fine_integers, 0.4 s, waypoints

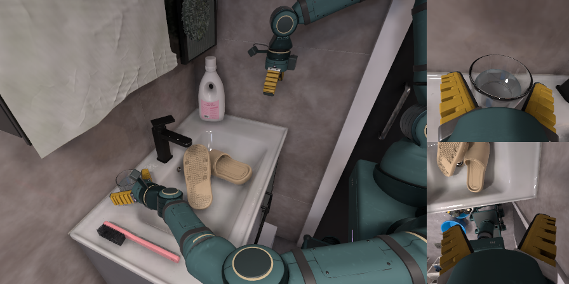R 490 -204 278, 0 0 -100, 0 -100 0, 87. L 835 183 43, 96 -17 -23, -17 -98 0, 86. Camera 363 525 613, 34 -71 -62, -91 -42 -2
49015,-20426,27781,31415,-2,3,8701,83483,18300,4252,23683,-2041,18808,8580

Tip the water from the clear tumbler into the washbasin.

49003,-20418,27787,31417,-1,-1,8699,83793,18255,4199,23681,-2028,18820,4985
